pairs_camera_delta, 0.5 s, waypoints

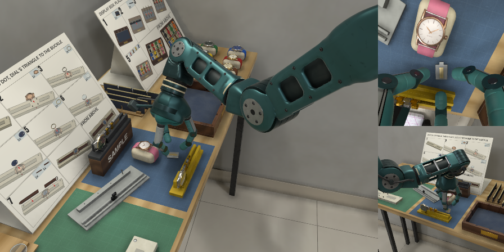R -44 48 935, 0 78 62, 56 -52 65, 38, tips 0 -27 153, 23 13 153, -24 14 153. Base. Camera 665, 0 -78 -63

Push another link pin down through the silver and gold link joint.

position x=+0 y=+19 z=+17 rotation rx=+0.0 ry=+0.1 rz=+0.1 thumb thumb_x=+0 thumb_y=+0 thumb_z=+0 index index_x=+0 index_y=+0 index_z=+0 middle middle_x=+0 middle_y=+0 middle_z=+0
